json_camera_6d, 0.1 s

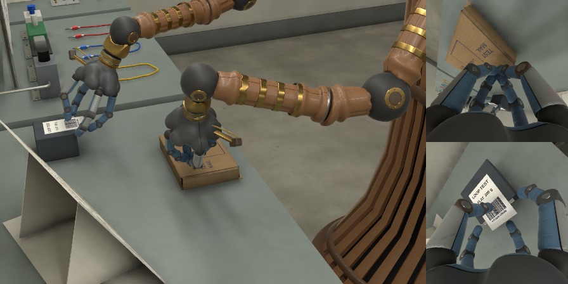R -381 -66 1753, -51 83 24, 80 35 48, 51, tips 0 -25 179, 69 0 183, 0 45 183, -69 0 183. L -59 35 1542, -11 57 81, 29 80 -52, 5, tips 0 12 177, 10 0 177, 0 -13 177, -10 0 177. Base. Camera 847, -4 -88 -47
{"right": {"position": [-0.381, -0.066, 1.753], "rotation": [-0.313, -0.440, 0.842, 0.802, 0.352, 0.483], "gripper": 0.051, "thumb": [0.000, -0.025, 0.179], "index": [0.069, 0.000, 0.183], "middle": [0.000, 0.045, 0.183], "ring": [-0.069, 0.000, 0.183]}, "left": {"position": [-0.059, 0.035, 1.542], "rotation": [0.951, -0.177, 0.252, 0.288, 0.801, -0.525], "gripper": 0.005, "thumb": [0.000, 0.012, 0.177], "index": [0.010, 0.000, 0.177], "middle": [0.000, -0.013, 0.177], "ring": [-0.010, 0.000, 0.177]}, "base": [0.000, 0.000, 0.000]}

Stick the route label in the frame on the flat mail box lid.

{"right": {"position": [-0.382, -0.069, 1.752], "rotation": [-0.313, -0.439, 0.842, 0.801, 0.355, 0.483], "gripper": 0.049, "thumb": [0.000, -0.025, 0.179], "index": [0.069, 0.000, 0.183], "middle": [0.000, 0.043, 0.183], "ring": [-0.069, 0.000, 0.183]}, "left": {"position": [-0.059, 0.035, 1.543], "rotation": [0.952, -0.177, 0.252, 0.287, 0.802, -0.524], "gripper": 0.000, "thumb": [0.000, 0.008, 0.175], "index": [0.004, 0.000, 0.173], "middle": [0.000, -0.006, 0.173], "ring": [-0.004, 0.000, 0.173]}, "base": [0.000, 0.000, 0.000]}
